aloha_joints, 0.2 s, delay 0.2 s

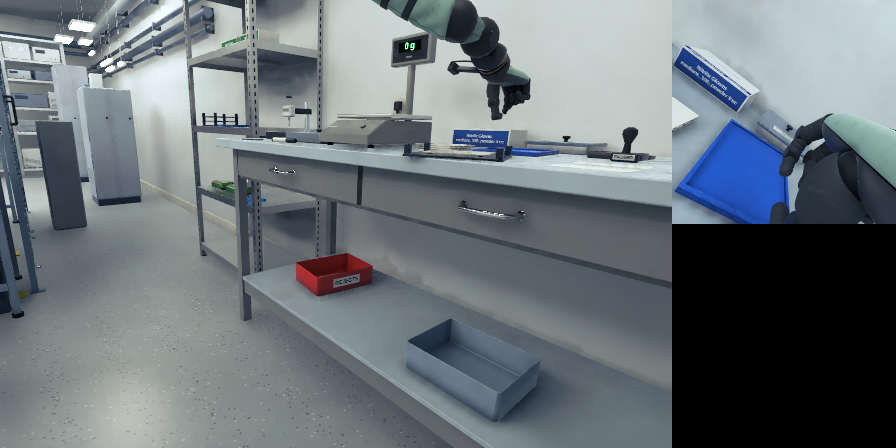R joints 44 5 68 -40 -19 -13, 464 -191 749, 37 1 -93, 93 1 37, 14, tips 16 25 108, 23 65 110, 5 44 74, -11 40 66, -27 37 60. Torso joints 600. Base. Camera -480 -673 715, 62 74 -25, 77 -64 2
[0.776, 0.081, 1.186, -0.694, -0.326, -0.224, 0.15, 0.016, 0.025, 0.108, 0.023, 0.065, 0.110, 0.005, 0.044, 0.074, -0.011, 0.040, 0.066, -0.027, 0.037, 0.060, 0.600, 0.000, 0.000, 0.000]

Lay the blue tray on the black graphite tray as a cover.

[0.641, 0.214, 0.926, -0.491, -0.326, -0.232, 0.12, 0.016, 0.027, 0.108, 0.022, 0.065, 0.109, 0.005, 0.043, 0.074, -0.011, 0.040, 0.067, -0.027, 0.037, 0.059, 0.600, 0.000, 0.000, 0.000]
